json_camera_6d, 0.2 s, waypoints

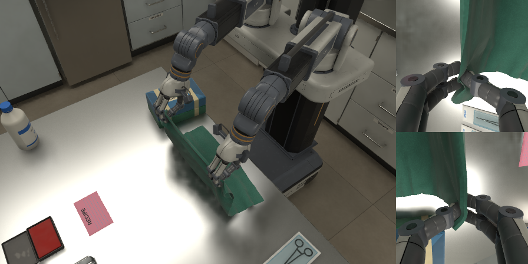R -99 -48 1035, -30 76 58, -77 17 -62, 0, tips 0 -7 143, 12 6 145, -12 6 145. L 58 125 890, -30 75 58, 77 -17 62, 0, tips 0 7 143, 12 -6 145, -12 -7 145. Camera 1810, 0 -64 -77
{"right": {"position": [-0.099, -0.048, 1.035], "rotation": [0.563, 0.634, -0.530, -0.768, 0.166, -0.618], "gripper": 0.000, "thumb": [0.000, -0.007, 0.143], "index": [0.012, 0.006, 0.145], "middle": [-0.012, 0.006, 0.145]}, "left": {"position": [0.058, 0.125, 0.890], "rotation": [-0.563, -0.636, 0.527, 0.769, -0.170, 0.617], "gripper": 0.000, "thumb": [0.000, 0.007, 0.143], "index": [0.012, -0.006, 0.145], "middle": [-0.012, -0.007, 0.145]}}

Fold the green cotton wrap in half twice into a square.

{"right": {"position": [-0.115, -0.025, 1.045], "rotation": [0.570, 0.632, -0.525, -0.759, 0.161, -0.631], "gripper": 0.000, "thumb": [0.000, 0.001, 0.140], "index": [0.012, -0.001, 0.142], "middle": [-0.012, 0.000, 0.142]}, "left": {"position": [0.040, 0.147, 0.899], "rotation": [-0.563, -0.634, 0.530, 0.762, -0.152, 0.629], "gripper": 0.000, "thumb": [0.000, -0.001, 0.140], "index": [0.012, 0.001, 0.142], "middle": [-0.012, 0.000, 0.143]}}
